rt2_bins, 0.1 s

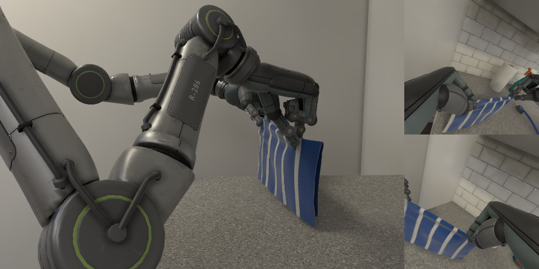R 581 -410 170, 30 1 -95, 82 -51 25, 0, tips 12 52 147, 21 63 150, 7 53 75, -12 51 67, -26 50 61. L 698 -232 168, -49 -68 -54, -81 59 -2, 0, tips 17 -47 149, 19 -64 150, 7 -53 75, -12 -51 67, -26 -50 60. Camera 68 -789 309, 61 77 -20, 78 -63 -5

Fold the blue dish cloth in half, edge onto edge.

0 125 130 123 126 125 128 255 128 128 128 128 128 128 128 128 128 128 128 128 128 128 128 124 130 123 127 123 124 255 128 128 128 128 128 128 128 128 128 128 128 128 128 128 128
